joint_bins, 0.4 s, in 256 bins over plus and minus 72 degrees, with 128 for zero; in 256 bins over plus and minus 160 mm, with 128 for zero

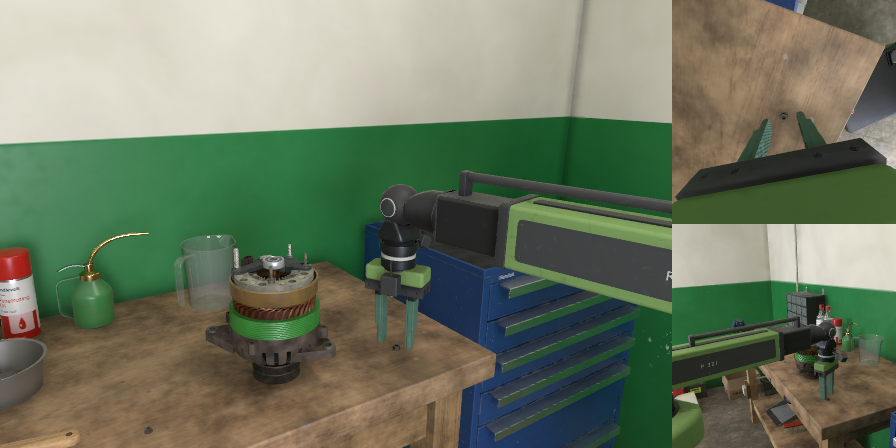R joints 34 96 0 -90 -109, 561 -342 26, 0 0 -100, -96 26 0, 44. Torso joints 663. Camera 471 565 493, 21 -94 -26, -97 -22 1

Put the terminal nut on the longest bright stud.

129 128 128 128 127 74 128
